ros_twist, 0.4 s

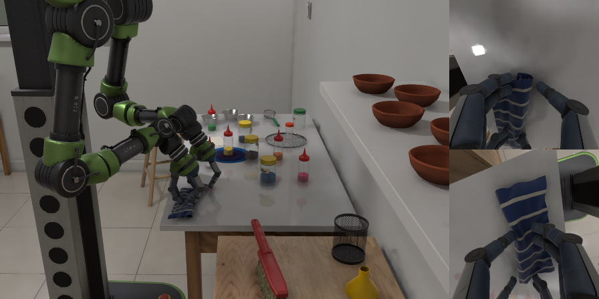R 288 -34 30, 4 0 -100, -99 16 -4, 24, tips 0 -21 146, 12 20 147, -12 20 146. L 322 96 25, -3 0 -100, 99 -16 -3, 38, tips 0 28 146, 12 -27 147, -12 -27 146. Base. Camera 507 -1347 728, -7 93 -37, 100 7 -1

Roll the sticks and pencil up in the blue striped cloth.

right_twist: {linear: {x: 0.006, y: 0.013, z: 0.019}, angular: {x: 0.00, y: 0.06, z: 0.00}}
right_gripper: {position: 0.039}
right_thumb: {thumb_x: 0.000, thumb_y: -0.014, thumb_z: 0.000}
right_index: {index_x: 0.000, index_y: 0.016, index_z: 0.000}
right_middle: {middle_x: 0.000, middle_y: 0.015, middle_z: 0.000}
left_twist: {linear: {x: -0.001, y: 0.000, z: -0.009}, angular: {x: 0.00, y: 0.03, z: 0.00}}
left_gripper: {position: 0.038}
left_thumb: {thumb_x: 0.000, thumb_y: 0.000, thumb_z: 0.000}
left_index: {index_x: 0.000, index_y: 0.000, index_z: 0.000}
left_middle: {middle_x: 0.000, middle_y: 0.000, middle_z: 0.000}
cmd_vel: {linear: {x: 0.000, y: 0.000}, angular: {z: 0.000}}
